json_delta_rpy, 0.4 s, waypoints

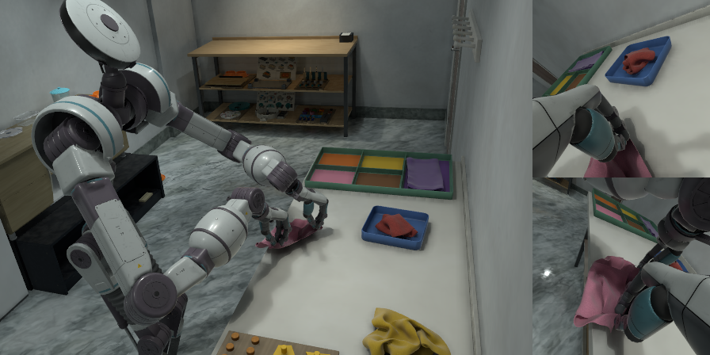R 517 75 53, 0 -1 -100, 61 79 -1, 0, tips 22 51 151, 29 71 153, 6 72 153. L 646 193 53, -1 0 -100, -77 -64 1, 0, tips 20 -56 150, 30 -62 152, 5 -68 153. Base. Camera 842 -1306 1024, -21 87 -45, 98 20 -7

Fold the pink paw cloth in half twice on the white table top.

{"right": {"position": {"x": 0.0, "y": 0.0, "z": -0.1}, "thumb": {"thumb_x": 2.8, "thumb_y": 23.0, "thumb_z": -10.1}, "index": {"index_x": 0.0, "index_y": -17.0, "index_z": -7.0}, "middle": {"middle_x": -0.3, "middle_y": -7.9, "middle_z": -3.3}}, "left": {"position": {"x": 0.1, "y": 0.0, "z": -0.2}, "thumb": {"thumb_x": 5.5, "thumb_y": -20.4, "thumb_z": -9.3}, "index": {"index_x": -1.0, "index_y": 12.0, "index_z": -5.7}, "middle": {"middle_x": 0.9, "middle_y": 7.5, "middle_z": -3.3}}, "base": {"forward": 0.1, "left": -0.2, "turn_left": 0.0}}
